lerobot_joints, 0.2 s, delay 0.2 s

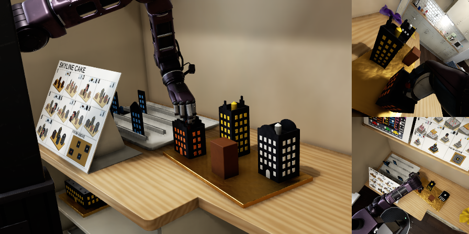R joints 43 120 -105 103 92 -66 167, -8 -551 113, 1 -2 -100, -100 8 -1, 11, tips 12 25 104, 20 48 107, 5 49 105, -9 34 54, -18 33 49. Torso joints 731. Base. Camera -983 -36 486, 85 -42 -31, -46 -88 -8
{"j1.pos": 42.8, "j2.pos": 119.6, "j3.pos": -104.7, "j4.pos": 103.2, "j5.pos": 91.9, "j6.pos": -65.7, "j7.pos": 166.5, "grip.pos": 14, "thumb_x.pos": 11.8, "thumb_y.pos": 24.9, "thumb_z.pos": 104.4, "index_x.pos": 20.5, "index_y.pos": 48.0, "index_z.pos": 106.5, "middle_x.pos": 5.2, "middle_y.pos": 49.2, "middle_z.pos": 105.2, "ring_x.pos": -8.6, "ring_y.pos": 33.7, "ring_z.pos": 54.3, "little_x.pos": -18.0, "little_y.pos": 33.3, "little_z.pos": 49.1, "t1.pos": 730.6, "forward.pos": 0.0, "left.pos": 0.0, "turn_left.pos": 0.0}

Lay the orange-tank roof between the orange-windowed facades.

{"j1.pos": 42.8, "j2.pos": 119.5, "j3.pos": -104.8, "j4.pos": 103.2, "j5.pos": 91.9, "j6.pos": -65.7, "j7.pos": 166.5, "grip.pos": 14, "thumb_x.pos": 11.4, "thumb_y.pos": 23.8, "thumb_z.pos": 104.5, "index_x.pos": 20.5, "index_y.pos": 48.5, "index_z.pos": 106.4, "middle_x.pos": 5.2, "middle_y.pos": 50.0, "middle_z.pos": 105.1, "ring_x.pos": -8.7, "ring_y.pos": 33.8, "ring_z.pos": 55.0, "little_x.pos": -17.7, "little_y.pos": 33.3, "little_z.pos": 49.1, "t1.pos": 730.7, "forward.pos": 0.0, "left.pos": 0.2, "turn_left.pos": 0.0}
